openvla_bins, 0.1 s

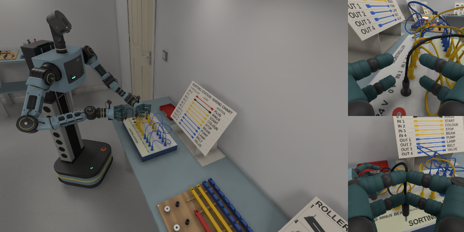R -294 -22 1165, 95 -2 30, 26 58 -77, 0, tips 19 -5 109, 19 7 109, -19 5 110, -19 -7 109. L -191 -14 1304, 69 52 -50, -71 36 -61, 31, tips 19 24 112, 19 -23 112, -19 -23 112, -19 27 112. Base. Camera 862, 9 -81 -58

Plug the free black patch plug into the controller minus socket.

127 128 128 128 128 128 0 128 128 128 128 128 128 128 128 128 128 128 128 125 125 130 128 128 128 178 128 132 130 128 127 129 128 127 129 128 128 129 128 128 128
